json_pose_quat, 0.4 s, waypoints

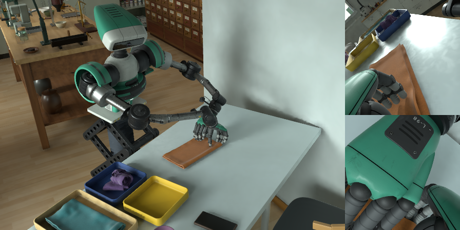R 515 142 19, -2 -14 -99, 13 98 -14, 48, tips 15 16 124, 21 78 125, 4 79 125, -13 77 121, -27 79 109. L 424 152 21, -2 -19 -98, 13 97 -19, 48, tips 15 -15 124, 21 -79 125, 4 -78 125, -12 -78 122, -28 -80 110. Base. Camera 1377 -1274 1075, -55 69 -47, 80 60 -6
{"right": {"position": [0.515, 0.142, 0.019], "rotation": [0.005, -0.067, -0.995, 0.070], "gripper": 0.048, "thumb": [0.015, 0.016, 0.124], "index": [0.021, 0.078, 0.125], "middle": [0.004, 0.079, 0.125], "ring": [-0.013, 0.077, 0.121], "little": [-0.027, 0.079, 0.109]}, "left": {"position": [0.424, 0.152, 0.021], "rotation": [0.005, -0.065, -0.993, 0.097], "gripper": 0.048, "thumb": [0.015, -0.015, 0.124], "index": [0.021, -0.079, 0.125], "middle": [0.004, -0.078, 0.125], "ring": [-0.012, -0.078, 0.122], "little": [-0.028, -0.080, 0.110]}, "base": [0.000, 0.000, 0.000]}

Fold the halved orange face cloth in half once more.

{"right": {"position": [0.515, 0.137, 0.016], "rotation": [0.005, -0.067, -0.994, 0.087], "gripper": 0.004, "thumb": [0.017, 0.046, 0.117], "index": [0.020, 0.061, 0.122], "middle": [0.004, 0.068, 0.123], "ring": [-0.013, 0.070, 0.121], "little": [-0.027, 0.072, 0.109]}, "left": {"position": [0.423, 0.146, 0.019], "rotation": [0.008, -0.065, -0.991, 0.114], "gripper": 0.009, "thumb": [0.017, -0.044, 0.118], "index": [0.021, -0.062, 0.123], "middle": [0.004, -0.068, 0.123], "ring": [-0.012, -0.070, 0.122], "little": [-0.028, -0.072, 0.110]}}
